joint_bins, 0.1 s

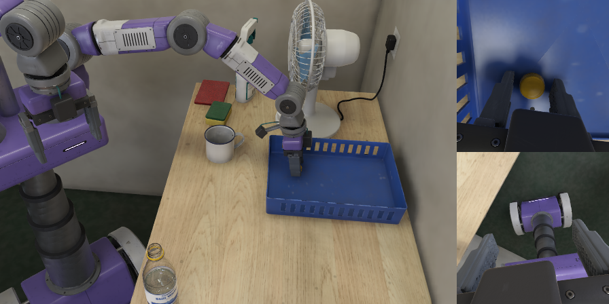R joints -35 29 -3 85 -16 77 37, 429 8 359, 0 0 -100, 0 -100 0, 94. L joints 41 60 -3 54 -17 44 4, 495 578 22, 14 11 -98, 61 -79 0, 46. Torso joints 355. Camera 1091 -158 872, -59 48 -65, 63 78 0

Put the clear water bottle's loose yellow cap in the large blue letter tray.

128 128 128 128 128 128 128 255 128 127 128 129 128 128 128 218 128
